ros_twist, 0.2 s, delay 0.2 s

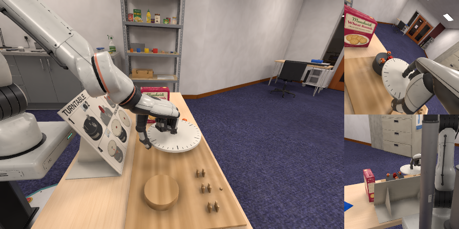R 591 -91 889, 13 4 -99, 86 49 14, 52, tips 21 18 176, 21 120 178, 9 64 89, -14 61 80, -31 59 72. Base. Camera 561 -543 1208, 13 89 -45, 99 -12 5

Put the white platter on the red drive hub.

twist: {linear: {x: 0.034, y: 0.090, z: 0.000}, angular: {x: 0.00, y: 0.00, z: 0.00}}
gripper: {position: 0.038}
thumb: {thumb_x: 0.000, thumb_y: 0.000, thumb_z: 0.000}
index: {index_x: 0.000, index_y: 0.000, index_z: 0.000}
middle: {middle_x: 0.000, middle_y: 0.000, middle_z: 0.000}
ring: {ring_x: 0.000, ring_y: 0.000, ring_z: 0.000}
little: {little_x: 0.000, little_y: 0.000, little_z: 0.000}
cmd_vel: {linear: {x: 0.000, y: 0.000}, angular: {z: 0.00}}
